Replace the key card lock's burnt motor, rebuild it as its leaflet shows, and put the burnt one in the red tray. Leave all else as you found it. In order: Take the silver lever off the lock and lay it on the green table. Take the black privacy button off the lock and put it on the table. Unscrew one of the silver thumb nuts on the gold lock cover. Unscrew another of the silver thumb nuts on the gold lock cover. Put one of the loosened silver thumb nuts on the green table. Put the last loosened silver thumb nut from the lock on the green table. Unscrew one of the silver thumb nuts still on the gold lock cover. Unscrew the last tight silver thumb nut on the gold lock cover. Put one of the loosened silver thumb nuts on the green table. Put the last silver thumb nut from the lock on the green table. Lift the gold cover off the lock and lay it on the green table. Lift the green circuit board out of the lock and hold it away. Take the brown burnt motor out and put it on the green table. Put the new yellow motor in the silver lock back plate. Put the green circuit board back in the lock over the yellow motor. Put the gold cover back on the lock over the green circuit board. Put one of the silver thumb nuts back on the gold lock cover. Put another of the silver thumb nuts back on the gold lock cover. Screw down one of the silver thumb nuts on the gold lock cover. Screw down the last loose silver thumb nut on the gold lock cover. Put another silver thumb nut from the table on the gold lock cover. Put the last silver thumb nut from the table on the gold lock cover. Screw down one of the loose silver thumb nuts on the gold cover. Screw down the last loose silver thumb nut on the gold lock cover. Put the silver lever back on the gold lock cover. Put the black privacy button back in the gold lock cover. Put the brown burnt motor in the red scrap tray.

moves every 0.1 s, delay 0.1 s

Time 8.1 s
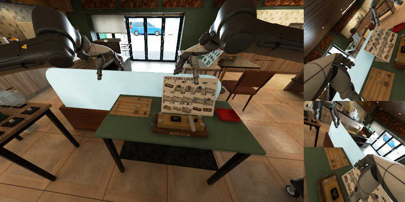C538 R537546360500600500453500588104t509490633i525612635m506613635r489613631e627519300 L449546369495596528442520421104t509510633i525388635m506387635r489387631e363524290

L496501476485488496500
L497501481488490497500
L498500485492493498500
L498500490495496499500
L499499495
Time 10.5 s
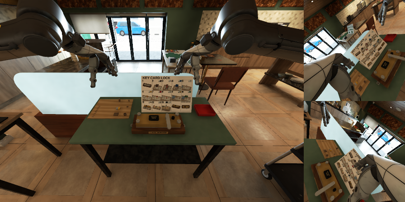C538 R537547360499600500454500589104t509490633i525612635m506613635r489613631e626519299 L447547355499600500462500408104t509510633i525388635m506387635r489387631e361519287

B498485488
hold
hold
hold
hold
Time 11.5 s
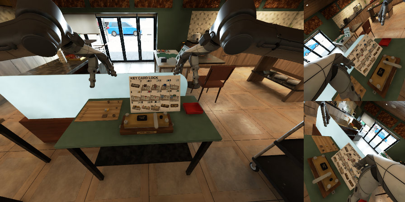C538 R537547360500600500453500588104t509490633i525612635m506613635r489613631e627519300 L447547355500600500462500408104t509510633i525388635m506387635r489387631e363519287

hold
R501502499 L501501499
R501507498e499509502 L501507498e501509502
R500513498e499516502 L500513498e501516502
R500519499e499520502 L500519499e501521502
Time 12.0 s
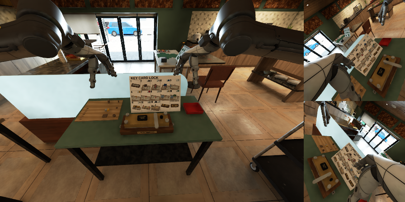C538 R537547360500600500453500588104t509490633i525612635m506613635r489613631e627519300 L447548355500600500462500408104t509510633i525388635m506387635r489387631e363520287

R500523500e500522502 L500523500e500522502
R500522499e500521502 L500522499e500521501
R500519498e499520501 L500519498e500520501
R500518498e499520501 L500519498e501521501
R500520498e499523502 L500521499e501523502
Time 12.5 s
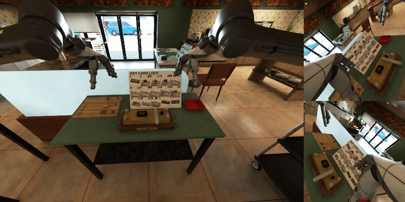C538 R537549360500600500453500589104t509490633i525612635m506613635r489613631e627520300 L447549355500600500462500408104t509510633i525388635m506387635r489387631e362520287

R500519499e499522502 L500520499e501522502
R500520499e499521502 L500519499e501521502
R500518499e499520502 L500518499e501520502
R500518499e499520502 L500519499e501520502
R500517499e499520502 L500517499e501520502
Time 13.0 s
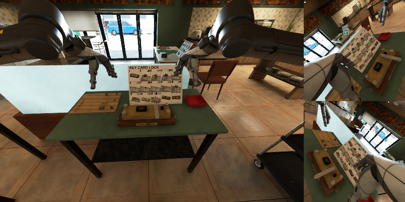C538 R537549360500600500453500588104t509490633i525612635m506613635r489613631e627520300 L447549355500600500462500408104t509510633i525388635m506387635r489387631e362520287

R500518499e499520502 L500517499e501520502
R500519499e499520501 L500519498e501520501
R500520498e499521501 L500520498e501521501
R500519498e499522502 L500519499e501522502
R500518499e499521502 L500518499e501521502
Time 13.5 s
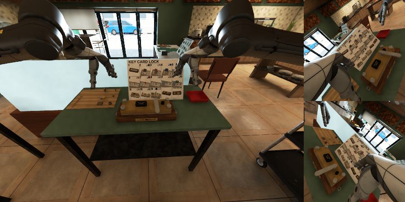C538 R537549360500600500453500588104t509490633i525612635m506613635r489613631e627520300 L447549355500600500462500407104t509510633i525388635m506387635r489387631e362520287

R500514499e498519502 L500514499e502519502
R500508499e498513501 L500508499e502513502
hold
hold
hold
